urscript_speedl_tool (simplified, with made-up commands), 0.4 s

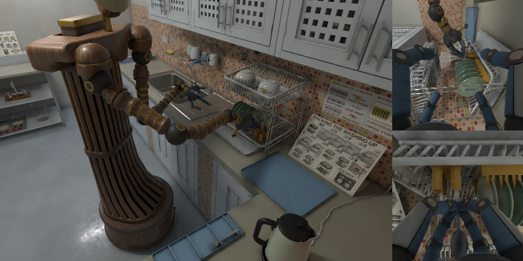R 389 841 1366, 70 53 48, -7 -62 78, 9, tips 0 -13 177, 11 0 176, 2 16 178, -16 -2 178. L 62 770 1615, 68 10 -72, -56 70 -43, 129, tips 0 74 179, 74 0 179, 0 -75 179, -74 0 179. Base. Camera 980, 0 54 84, 100 0 0

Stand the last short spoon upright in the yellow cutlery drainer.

right: speedl(in_tool([0.021, -0.024, 0.025, 0.00, 0.00, 0.00]), a=5)
right: rq_move(238)
right: set_thumb([0.000, -0.014, 0.004])
right: set_index([0.020, 0.000, 0.005])
right: set_middle([0.000, 0.016, 0.005])
right: set_ring([-0.016, 0.000, 0.005])
left: speedl(in_tool([0.000, 0.000, 0.000, 0.00, 0.00, 0.00]), a=5)
left: rq_move(85)
left: set_thumb([0.000, 0.000, 0.000])
left: set_index([0.000, 0.000, 0.000])
left: set_middle([0.000, 0.000, 0.000])
left: set_ring([0.000, 0.000, 0.000])
set_base([0.000, 0.000, 0.000])
